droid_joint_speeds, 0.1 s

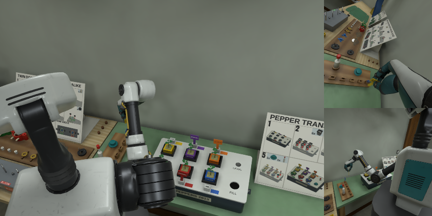R joints 38 -6 96 20 -101 -31, 570 -115 192, 3 3 -100, 73 68 5, 0, tips 15 40 124, 24 52 126, 6 54 124, -10 41 57, -22 42 51. Torso joints 424. Base. Camera -391 -177 997, 78 -8 -63, -14 -99 -6

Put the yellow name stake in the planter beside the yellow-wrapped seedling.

[-0.14, 0.06, 0.38, -0.34, -0.03, 0.53, 1.00, 0.000, 0.000, 0.000, 0.000, 0.000, 0.000, 0.000, 0.000, 0.000, 0.000, 0.000, 0.000, 0.000, 0.000, 0.000, 0.000, 0.000, 0.000, 0.00]
